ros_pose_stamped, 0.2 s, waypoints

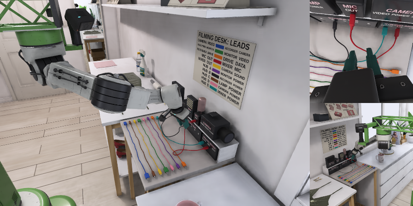R 881 -120 939, 41 12 -90, 29 -96 1, 24. Base. Camera 473 -799 1492, 30 82 -48, 94 -35 -1
pose: {position: {x: 0.8812, y: -0.1202, z: 0.9386}, orientation: {x: -0.965, y: -0.146, z: -0.217, w: 0.030}}
gripper: {position: 0.0238}
base: {forward: 0.0000, left: 0.0000, turn_left: 0.000}

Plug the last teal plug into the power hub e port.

pose: {position: {x: 0.8663, y: -0.0723, z: 0.9385}, orientation: {x: -0.939, y: -0.269, z: -0.207, w: 0.059}}
base: {forward: 0.0003, left: 0.0001, turn_left: -0.001}
